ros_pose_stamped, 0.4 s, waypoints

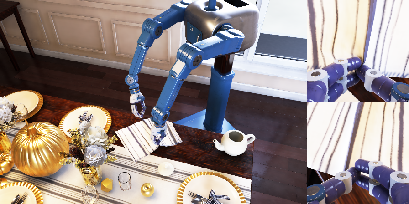R 581 74 61, 3 51 -86, 96 22 17, 0, tips 0 -5 145, 12 4 146, -12 4 146. L 582 302 61, 4 -8 -100, -100 0 -4, 0, tips 0 7 146, 12 -4 148, -12 -4 147. Camera 1003 1125 1220, -32 -66 -68, -89 46 -2
right_pose: {position: {x: 0.5815, y: 0.0742, z: 0.0606}, orientation: {x: -0.583, y: -0.769, z: -0.219, w: 0.145}}
right_gripper: {position: 0.0000}
right_thumb: {thumb_x: 0.0000, thumb_y: -0.0046, thumb_z: 0.1449}
right_index: {index_x: 0.0115, index_y: 0.0041, index_z: 0.1463}
right_middle: {middle_x: -0.0115, middle_y: 0.0041, middle_z: 0.1464}
left_pose: {position: {x: 0.5821, y: 0.3018, z: 0.0613}, orientation: {x: 0.705, y: -0.708, z: 0.039, w: 0.014}}
left_gripper: {position: 0.0000}
left_thumb: {thumb_x: 0.0000, thumb_y: 0.0066, thumb_z: 0.1460}
left_index: {index_x: 0.0115, index_y: -0.0040, index_z: 0.1475}
left_middle: {middle_x: -0.0115, middle_y: -0.0043, middle_z: 0.1472}

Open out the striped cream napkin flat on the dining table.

right_pose: {position: {x: 0.5818, y: 0.0744, z: 0.0603}, orientation: {x: -0.583, y: -0.769, z: -0.219, w: 0.145}}
right_thumb: {thumb_x: 0.0000, thumb_y: -0.0022, thumb_z: 0.1442}
right_index: {index_x: 0.0115, index_y: 0.0024, index_z: 0.1456}
right_middle: {middle_x: -0.0115, middle_y: 0.0016, middle_z: 0.1457}
left_pose: {position: {x: 0.5828, y: 0.3015, z: 0.0608}, orientation: {x: 0.705, y: -0.708, z: 0.039, w: 0.014}}
left_thumb: {thumb_x: 0.0000, thumb_y: -0.0085, thumb_z: 0.1384}
left_index: {index_x: 0.0115, index_y: 0.0093, index_z: 0.1410}
left_middle: {middle_x: -0.0115, middle_y: 0.0082, middle_z: 0.1416}
